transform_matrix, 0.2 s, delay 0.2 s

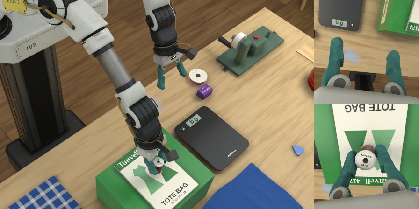R 636 -50 204, 34 7 -94, 21 -98 0, 27. L 481 150 269, 42 -3 -91, -7 -100 0, 72. Camera 949 -476 1149, -38 47 -79, 69 72 9
right matrix: 0.917 0.214 0.337 0.636 0.202 -0.977 0.071 -0.050 0.344 0.003 -0.939 0.204; gripper: 0.027
left matrix: 0.905 -0.070 0.419 0.481 -0.062 -0.998 -0.033 0.150 0.421 0.004 -0.907 0.269; gripper: 0.072

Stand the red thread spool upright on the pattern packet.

right matrix: 0.917 0.213 0.337 0.637 0.201 -0.977 0.070 -0.050 0.344 0.003 -0.939 0.198; gripper: 0.000
left matrix: 0.905 -0.070 0.419 0.481 -0.062 -0.998 -0.033 0.150 0.421 0.003 -0.907 0.269
